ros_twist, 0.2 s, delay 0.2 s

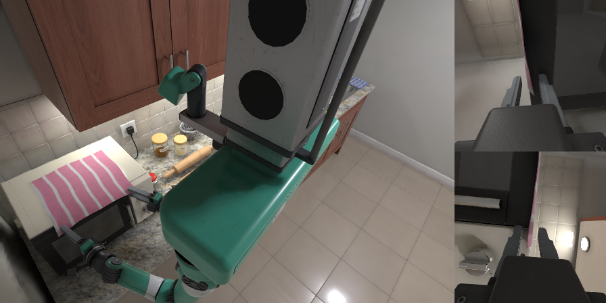R 492 63 266, 97 25 -4, 4 1 100, 24. L 524 317 265, 100 8 -4, -4 0 -100, 26. Base. Camera -161 403 1140, 40 -62 -68, -80 -60 8

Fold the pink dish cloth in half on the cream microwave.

right_twist: {linear: {x: 0.000, y: 0.000, z: 0.000}, angular: {x: 0.00, y: 0.00, z: 0.00}}
right_gripper: {position: 0.019}
left_twist: {linear: {x: 0.000, y: 0.000, z: 0.000}, angular: {x: 0.00, y: 0.00, z: 0.00}}
left_gripper: {position: 0.021}
cmd_vel: {linear: {x: 0.000, y: 0.000}, angular: {z: 0.00}}
